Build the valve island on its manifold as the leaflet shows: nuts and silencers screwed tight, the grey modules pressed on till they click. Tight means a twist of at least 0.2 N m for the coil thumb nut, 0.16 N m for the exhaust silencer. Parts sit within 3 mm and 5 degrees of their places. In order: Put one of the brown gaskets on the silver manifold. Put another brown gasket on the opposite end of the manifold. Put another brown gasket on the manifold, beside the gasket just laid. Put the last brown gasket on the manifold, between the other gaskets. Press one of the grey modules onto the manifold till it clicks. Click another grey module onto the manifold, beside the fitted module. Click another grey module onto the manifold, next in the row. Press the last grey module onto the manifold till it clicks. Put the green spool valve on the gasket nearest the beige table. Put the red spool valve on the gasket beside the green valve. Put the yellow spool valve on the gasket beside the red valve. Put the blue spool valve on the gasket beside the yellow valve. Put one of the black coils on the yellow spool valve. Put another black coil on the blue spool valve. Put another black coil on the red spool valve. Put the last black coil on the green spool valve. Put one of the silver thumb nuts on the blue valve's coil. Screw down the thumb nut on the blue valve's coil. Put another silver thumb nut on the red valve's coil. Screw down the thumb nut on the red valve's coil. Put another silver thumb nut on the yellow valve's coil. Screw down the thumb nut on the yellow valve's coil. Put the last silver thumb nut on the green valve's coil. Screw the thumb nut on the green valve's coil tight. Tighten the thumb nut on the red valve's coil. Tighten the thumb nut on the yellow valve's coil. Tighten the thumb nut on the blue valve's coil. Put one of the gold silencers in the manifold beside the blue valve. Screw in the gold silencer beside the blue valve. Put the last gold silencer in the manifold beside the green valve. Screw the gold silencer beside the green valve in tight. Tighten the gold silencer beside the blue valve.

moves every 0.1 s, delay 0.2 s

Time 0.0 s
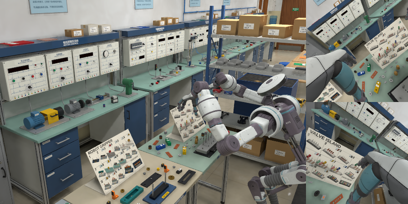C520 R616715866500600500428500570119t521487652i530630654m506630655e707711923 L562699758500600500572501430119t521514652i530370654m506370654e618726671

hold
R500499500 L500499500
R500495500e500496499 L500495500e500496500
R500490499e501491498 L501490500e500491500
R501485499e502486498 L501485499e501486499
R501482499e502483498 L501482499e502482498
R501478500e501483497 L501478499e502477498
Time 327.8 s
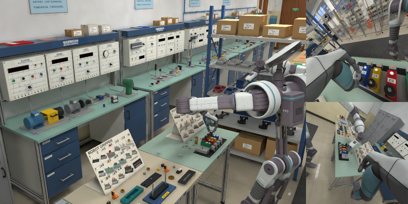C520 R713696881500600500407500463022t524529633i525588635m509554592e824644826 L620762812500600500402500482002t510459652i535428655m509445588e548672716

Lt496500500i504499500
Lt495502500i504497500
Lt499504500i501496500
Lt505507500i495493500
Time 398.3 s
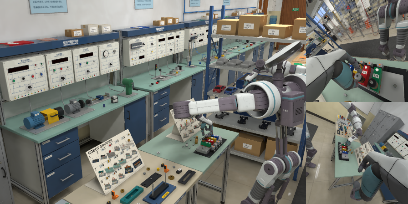C520 R713696881500600500407500463022t524529633i525588635m509554592e824644826 L605762791500600500402500482009t510463653i535423655m509445587e542671692

Lt504490498i498511498
Lt501483496i501517496
Lt498484497i502516496
Lt497485496
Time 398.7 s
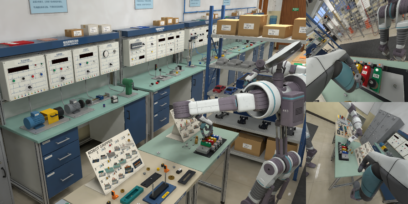C520 R713696881500600500407500463022t524529633i525588635m509554592e824644826 L605762791500600500402500482009t523464653i524423655m509445587e542671692

Lt497485496i504515495
Lt497484496i505516495
Lt497483496i505516495
Lt498481497i504517495
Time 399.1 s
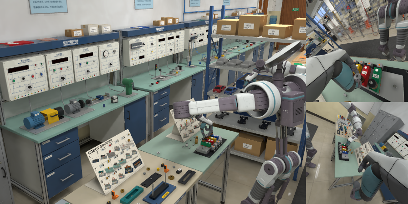C520 R713695881500600500407500463022t524529633i525588635m509554592e824644826 L605762791500600500402500482008t519463653i526424655m509445587e542671691

Lt499481497i503517495
Lt501481497i502518495
Lt503481497i500518495
Lt496496500i503503500
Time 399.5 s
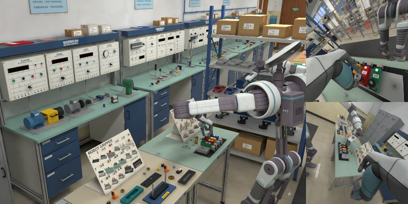C520 R713695881500600500407500463022t524529633i525588635m509554592e824644826 L605762791500600500402500482002t510459653i535428655m509445587e542671691

Lt495500500i503500500
Lt495502500i503498500
Lt499504500i500496499
Lt507508500i494492500
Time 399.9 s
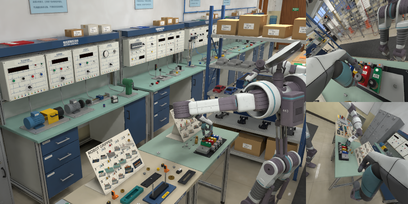C520 R713696881500600500407500463022t524529633i525588635m509554592e824644826 L605762791500600500402500482000t504457653i541429655m509445587e542671692

Lt515510500i487491500
Lt517508500i484493500
Lt512502499i489499499
Lt506493498i496507498
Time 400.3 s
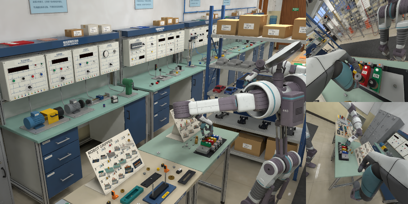C520 R713696881500600500407500463022t524529633i525588635m509554592e824644826 L605762791500600500402500482012t514465653i531421655m509445587e542671692

Lt503486497i501515497
Lt502483497i503516497
Lt498485497i503515496
Lt497485496i503515495
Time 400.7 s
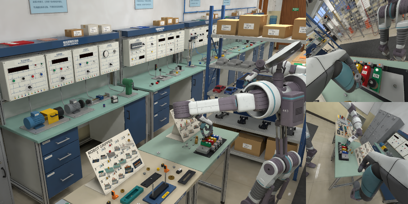C520 R713696881500600500407500463022t524529633i525588635m509554592e824644826 L605762791500600500402500482009t523464652i524423654m509445587e542671692

Lt496484496i503516495
Lt497483496i504516495
Lt498482496i505516495
Lt499481497i505517495
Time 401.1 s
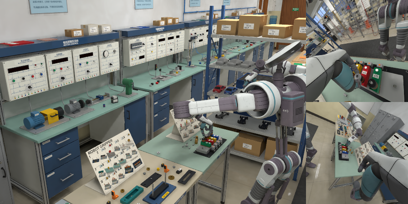C520 R713696881500600500407500463022t524529633i525588635m509554592e824644826 L605762791500600500402500482008t517463653i527424655m509445587e542671691

Lt500481497i503518495
Lt502481497i500518495
hold
Lt496499500i503501500
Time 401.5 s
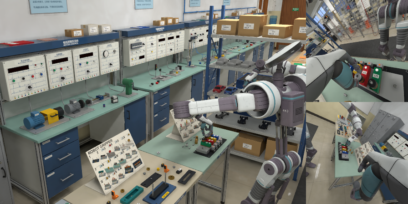C520 R713696881500600500407500463022t524529633i525588635m509554592e824644826 L605762791500600500402500482001t509458653i536428655m509445587e542671691

Lt495501500i505499500
Lt496503500i503497500
Lt503507500i497494500
Lt511510500i489491500
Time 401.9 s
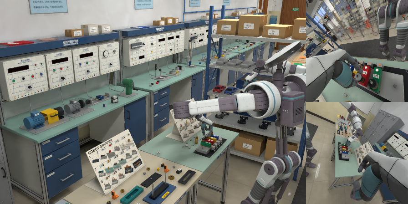C520 R713696881500600500407500463022t524529633i525588635m509554592e824644826 L605762791500600500402500482000t504457653i541429655m509445587e542671692

Lt517509500i484492500
Lt515505500i487496500
Lt509497499i493504499
Lt504488498i499512498
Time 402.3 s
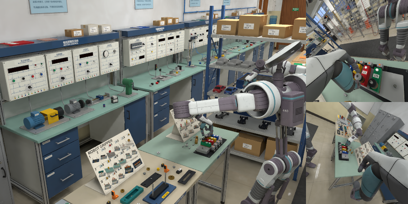C520 R713695881500600500407500463022t524529633i525588635m509554592e824644826 L605762791500600500402500482015t520467653i526419655m509445587e542671692

Lt502483497i502516496
Lt498485497i503516496
Lt497485496
L500501500t497485496i504516495
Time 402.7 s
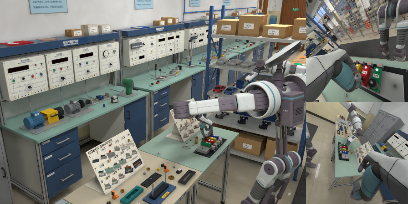C520 R713696881500600500407500463022t524529633i525588635m509554592e824644826 L605762791500600500402500482009t523464653i524423655m509445587e542671692

Lt497484496i504516495
Lt498482496i505516494
Lt498481497i504517495
Lt499481497i503517495
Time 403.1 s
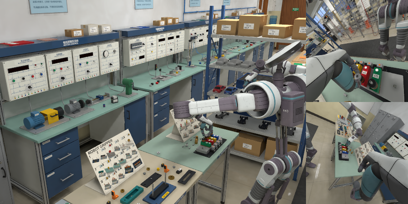C520 R713695881500600500407500463022t524529633i525588635m509554592e824644826 L605762791500600500402500482007t517463653i528424655m509445587e542671692

Lt501481497i501518495
Lt503482497
Lt497498500i503503500
Lt496501500i504499500
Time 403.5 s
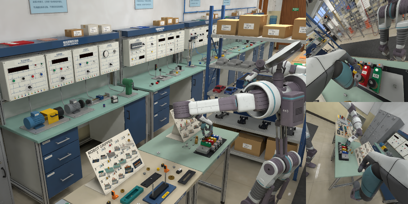C520 R713695881500600500407500463022t524529633i525588635m509554592e824644826 L605762791500600500402500482000t508457653i537429655m509445587e542671691

Lt496502500
Lt500505500i499495499
Lt508509500i492492500
Lt515510500i485491500
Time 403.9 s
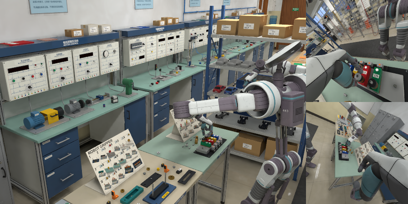C520 R713696881500600500407500463022t524529633i525588635m509554592e824644826 L605762791500600500402500482000t504458653i541429655m509445587e542671692

Lt517507500i485493500
Lt511500500i491500500
Lt505491498i497509498
Lt502484497i501516497
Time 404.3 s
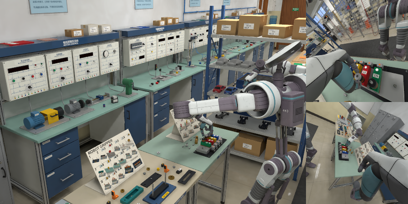C520 R713695881500600500407500463022t524529633i525588635m509554592e824644826 L605762791500600500402500482014t522467653i524419655m509445587e542671692

Lt498484496i502516496
hold
Lt497485496i503516495
Lt498484496i505516495
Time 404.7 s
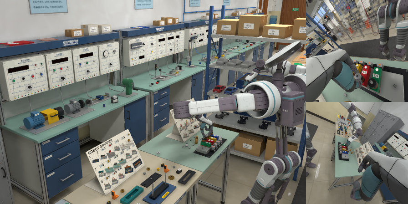C520 R713696881500600500407500463022t524529633i525588635m509554592e824644826 L605762791500600500402500482009t522464653i524423655m509445587e542671692

Lt497483496
Lt497482497i505517495
Lt498481497i504517495
Lt500481497i503518495
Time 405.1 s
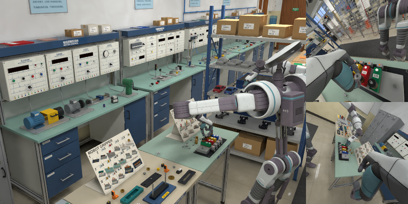C520 R713696881500600500407500463022t524529633i525588635m509554592e824644826 L605762791500600500402500482007t516462653i528424655m509445587e542671692

Lt502481497i500518495
Lt496496500i503504500
Lt496499500i504501500
Lt495502500i504499499
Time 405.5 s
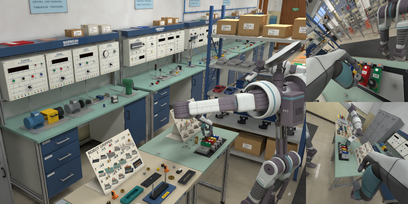C520 R713696881500600500407500463022t524529633i525588635m509554592e824644826 L605762791500600500402500482000t507456653i538429655m509445587e542671692

Lt498503500i501497499
Lt505507500i495493500
Lt513510500i488491500
Lt517509500i484493500
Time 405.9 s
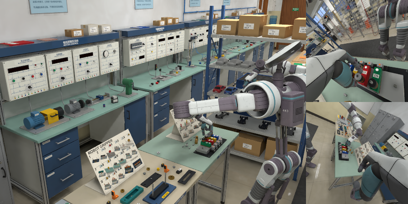C520 R713696881500600500407500463022t524529633i525588635m509554592e824644826 L605762791500600500402500482002t504459653i540428654m509445587e542671692

Lt513504500i488497500
Lt508495499i495505499
Lt503486497i500513497
Lt502483496i502517496
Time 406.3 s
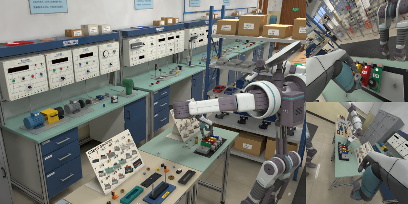C520 R713696881500600500407500463022t524529633i525588635m509554592e824644826 L605762791500600500402500482014t521467653i524419655m509445587e542671692

Lt498485496
Lt497485496i503516496
Lt497484496i504516495
Lt497483496i505516495
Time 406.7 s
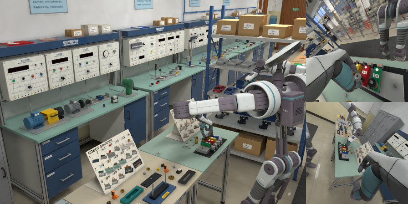C520 R713696881500600500407500463022t524529633i525588635m509554592e824644826 L605762791500600500402500482009t521464653i524423655m509445587e542671692

Lt497482497i505516495
Lt498481497i504517495
Lt500481497i503518495
Lt501481497i501518495
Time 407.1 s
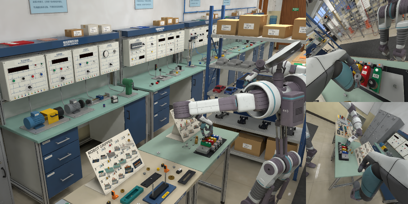C520 R713695881500600500407500463022t524529633i525588635m509554592e824644826 L605762791500600500402500482006t514461653i530425655m509445587e542671691

Lt503482497i499517495
Lt496498500i503502500
Lt495501500i505499500
Lt496503500
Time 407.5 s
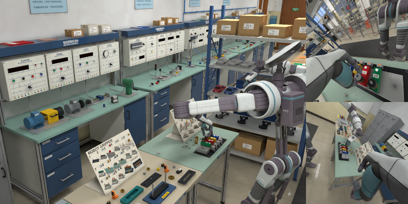C520 R713696881500600500407500463022t524529633i525588635m509554592e824644826 L605762791500600500402500482000t507456653i538430655m509445587e542671691

Lt502506500i499495500
Lt510509500i490491500
Lt516509500i484491500
Lt516507500i486494500
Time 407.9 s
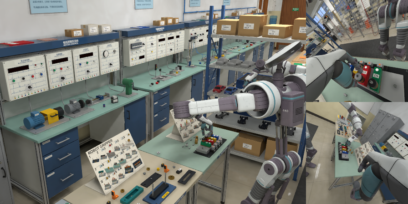C520 R713696881500600500407500463022t524529633i525588635m509554592e824644826 L605762791500600500402500482004t505460653i540426655m509445587e542671692

Lt510499499i492502499
Lt504490498i498511498
Lt502483496i502517496
Lt498484497i503516496
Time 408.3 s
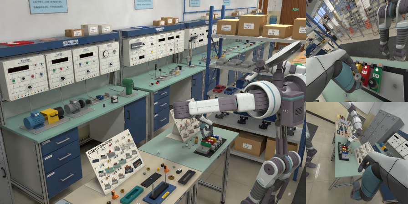C520 R713696881500600500407500463022t524529633i525588635m509554592e824644826 L605762791500600500402500482012t523466653i524421655m509445587e542671692

hold
Lt497485496i503515495
Lt498484496i504516495
Lt497483496i504516495
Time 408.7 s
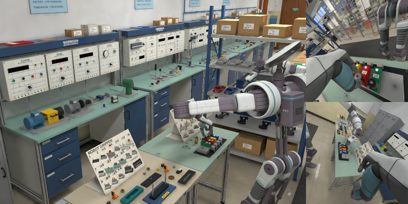C520 R713695881500600500407500463022t524529633i525588635m509554592e824644826 L605762791500600500402500482008t519463653i525424655m509445587e542671692

Lt498482497i504517495
Lt499481497i503518495
Lt501481497i502518495
Lt502481497i499518495
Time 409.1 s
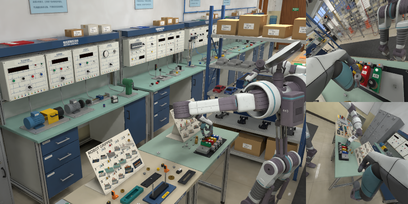C520 R713695881500600500407500463022t524529633i525588635m509554592e824644826 L605762791500600500402500482005t513461653i532426655m509445587e542671691

Lt496497500i503503500
Lt496500500i504500499
Lt495502500i504499499
Lt499504500i500496500
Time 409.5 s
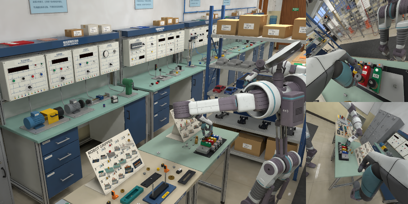C520 R713696881500600500407500463022t524529633i525588635m509554592e824644826 L605762791500600500402500482000t506456653i539430656m509445587e542671692

Lt507508500i494492500
Lt515510500i487491500
Lt517508500i484493500
Lt512502500i489499500
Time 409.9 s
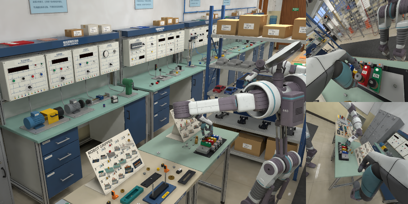C520 R713696881500600500407500463022t524529633i525588635m509554592e824644826 L605762791500600500402500482007t508462653i537424655m509445587e542671692

Lt506493499i496507499
Lt503485497i501515497
Lt502483496i502516496
Lt498485496i502516496
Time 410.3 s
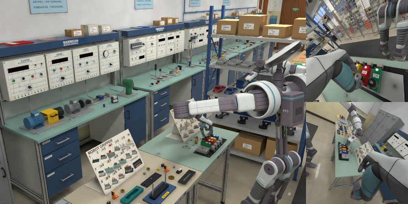C520 R713696881500600500407500463022t524529633i525588635m509554592e824644826 L605762791500600500402500482010t523465653i524422655m509445587e542671692

Lt497485496i503516495
Lt496484496i504516495
Lt497483496i506516495
Lt497482496i505517495
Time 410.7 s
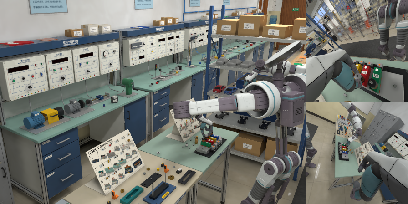C520 R713696881500600500407500463022t524529633i525588635m509554592e824644826 L605762791500600500402500482009t520464653i524424655m509445587e542671692

Lt498481497i504517495
Lt500481497i502518495
Lt502481497i501518495
L500501501t504482497
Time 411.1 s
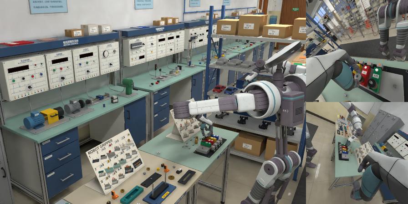C520 R713695881500600500407500463022t524529633i525588635m509554592e824644826 L605762791500600500402500482004t511460653i533427655m509445587e542671691

Lt496499500i503501499
Lt495502500i504498499
Lt497504500i503497500
Lt503507500i497494500
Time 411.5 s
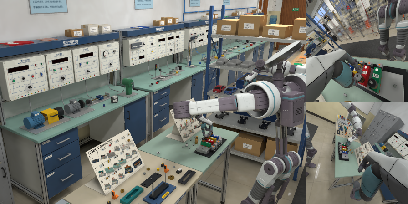C520 R713696881500600500407500463022t524529633i525588635m509554592e824644826 L605762791500600500402500482000t506456653i540430655m509445587e542671692

Lt511510500i489491500
Lt517509500i484492500
Lt515505500i487496500
Lt509497499i493504499
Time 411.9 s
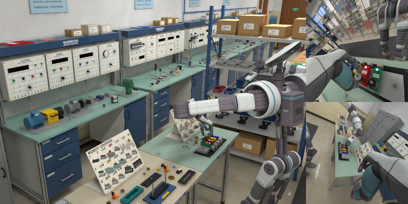C520 R713696881500600500407500463022t524529633i525588635m509554592e824644826 L605763791500600500402500482013t515466653i531420655m509445587e542671692

Lt504488498i499512498
Lt502483497i502516497
Lt498485497i503516497
Lt497485496i502515495
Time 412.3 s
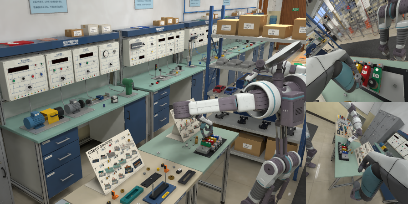C520 R713696881500600500407500463022t524529633i525588635m509554592e824644826 L605763791500600500402500482010t523464653i524423654m509445587e542671692

Lt496484496i503516495
Lt497483496i504516495
Lt497482496i505516495
Lt498481497i505517495
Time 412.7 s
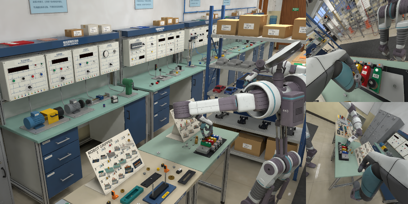C520 R713696881500600500407500463022t524529633i525588635m509554592e824644826 L605762791500600500402500482008t519463653i525424655m509445587e542671692

Lt499481497i503518495
Lt501481497i502518495
Lt503482497i499518495
Lt496497500i503503500
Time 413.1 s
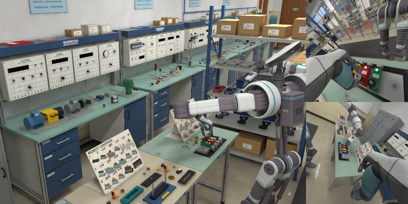C520 R713695881500600500407500463022t524529633i525588635m509554592e824644826 L605762791500600500402500482002t510459653i535427655m509445587e542671691

Lt495501500i504499500
Lt496502500
Lt500505500i499495499
Lt508509500i492492500
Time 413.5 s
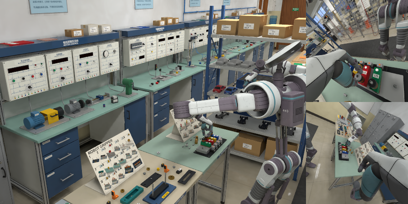C520 R713696881500600500407500463022t524529633i525588635m509554592e824644826 L605762791500600500402500482000t504457653i541429655m509445587e542671692

Lt516510500i486491500
Lt517507500i485494500
Lt511501499i490500499
Lt505491498i497509498
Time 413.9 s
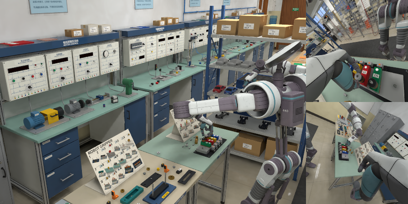C520 R713696881500600500407500463022t524529633i525588635m509554592e824644826 L605763791500600500402500482014t518467653i527420655m509445587e542671692

Lt502484497i501515497
Lt498484497i503516496
hold
Lt497485496i503516495
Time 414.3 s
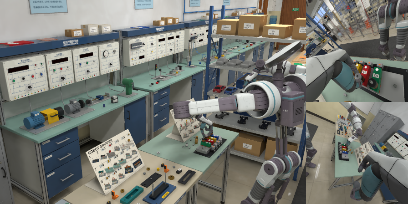C520 R713696881500600500407500463022t524529633i525588635m509554592e824644826 L605763791500600500402500482009t523464653i524423655m509445587e542671692

Lt498484496i504516495
Lt498483496i505516495
Lt498482496i505517495
Lt499481497i504517495
